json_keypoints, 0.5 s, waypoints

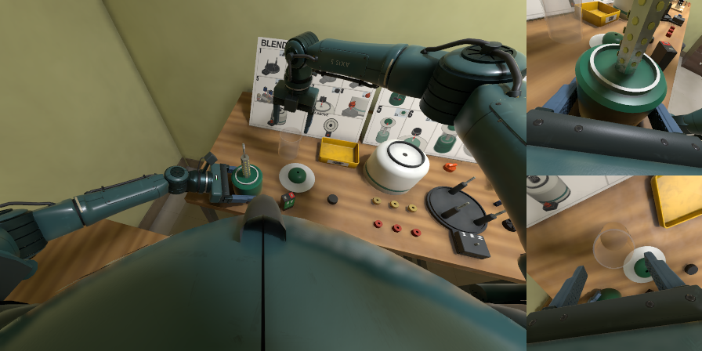R 583 -87 137, 0 0 -100, -41 -91 0, 87. L 436 43 24, 17 -91 -38, -98 -18 0, 90. Base. Head 0 55. Camera 101 0 550, 57 0 -82, 0 -100 0
{"right": {"points": [583.2, -86.6, 257.4, 605.2, -38.1, 137.4, 561.6, -135.7, 137.5]}, "left": {"points": [415.2, 152.7, 69.6, 381.6, 33.3, 24.4, 489.8, 53.5, 24.4]}, "base": [0.0, 0.0, 0.000], "head": [-0.001, 0.959]}

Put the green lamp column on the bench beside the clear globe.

{"right": {"points": [543.1, -46.6, 337.4, 563.6, -1.7, 217.4, 523.3, -92.1, 217.5]}, "left": {"points": [415.5, 151.6, 69.3, 386.6, 33.0, 24.3, 485.1, 51.4, 24.2]}, "base": [-0.4, 0.0, 0.000]}
